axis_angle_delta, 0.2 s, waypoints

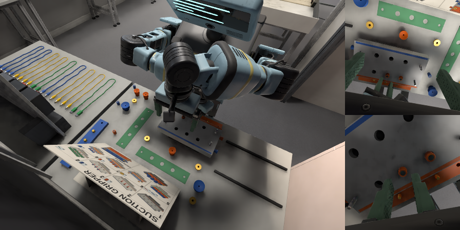R 392 66 133, 1 -2 -100, -33 -94 1, 28. L 562 43 308, 0 0 -100, 0 -100 0, 110. Base. Camera 820 155 729, -52 -25 -82, -47 88 3

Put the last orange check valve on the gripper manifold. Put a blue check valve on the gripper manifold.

right position: 0.0 -0.1 0.9; rotation: 0.08 1.00 0.02 0.6
left position: 0.0 -0.1 0.0; rotation: -0.41 -0.87 -0.26 0.2
